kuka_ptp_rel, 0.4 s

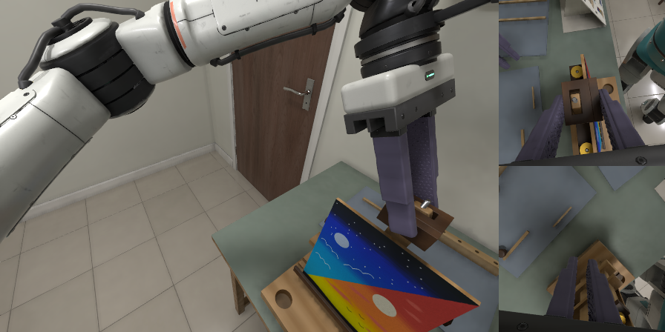R joints 144 60 -125 113 -62 94 139, 380 -300 1122, 0 0 -100, -100 5 0, 13. L joints 106 4 -77 77 -54 88 -50, 351 -129 1178, -32 -39 -87, -77 64 0, 46. Torso joints 399. Base. Head 15 40. Camera 152 22 1378, 74 20 -64, 26 -97 0

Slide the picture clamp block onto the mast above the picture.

L: PTP_REL {A1 -0.89, A2 0.43, A3 -0.51, A4 1.16, A5 -0.63, A6 -0.92, A7 0.01}
L: GRIP(36.4)
